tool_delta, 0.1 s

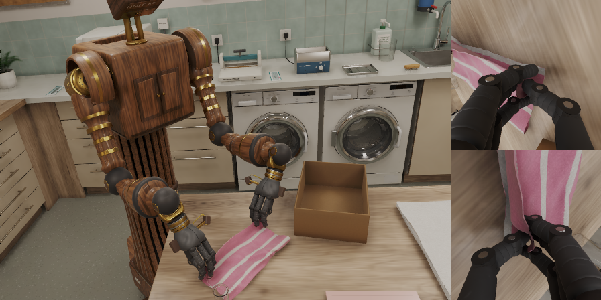R -125 798 786, 41 86 -30, 69 -51 -52, 0, tips 0 -4 144, 23 -6 144, 0 10 150, -23 -7 144. L 44 797 990, -37 81 -46, 50 59 63, 0, tips 0 4 144, 23 6 143, 0 -11 150, -23 4 143. Camera 827, -4 47 88, 100 9 0

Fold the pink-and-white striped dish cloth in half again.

R500499501501500500500t500510494i500499499m500483493r500500499 L501501501499500501500t500490494i500500500m500517493r500501500
